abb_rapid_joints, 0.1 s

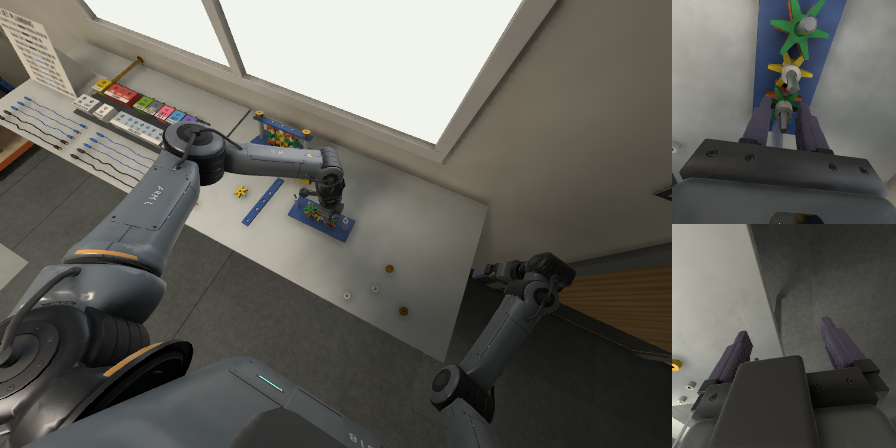R joints 19 5 15 81 -2 -100 -15, 526 -384 101, 0 0 -100, 0 -100 0, 94. L joints 75 31 -107 81 -63 -9 51, 495 199 80, 0 0 -100, 100 2 0, 34. Torso joints 542. Base. Head 28 69. Camera 210 26 849, 32 17 -93, 46 -89 0
T_ROB_R: MoveAbsJ [19.1,5.2,15.4,80.6,-1.5,-100.3,-14.7], vmax, fine, tool0;
T_ROB_R: g_MoveTo 94.0;
T_ROB_L: MoveAbsJ [75.1,30.6,-107.5,81.0,-63.4,-8.9,51.3], vmax, fine, tool0;
T_ROB_L: g_MoveTo 34.0;
Set_torso [542.1];
Set_base [0.0,0.0,0.0];
Set_head [27.6,68.7];

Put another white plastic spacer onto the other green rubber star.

T_ROB_L: MoveAbsJ [77.1,31.8,-106.3,83.8,-66.0,-8.6,52.7], vmax, fine, tool0;
T_ROB_L: g_MoveTo 39.0;
